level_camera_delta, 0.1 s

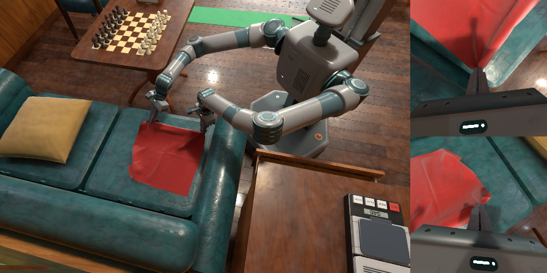R -353 1070 713, -43 85 -32, -63 -3 77, 2. L -60 1074 646, -12 99 -8, -52 1 86, 2. Camera 1604, -4 87 49, 100 5 0

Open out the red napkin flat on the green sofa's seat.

R507538540507503487498 L509539541506499491498
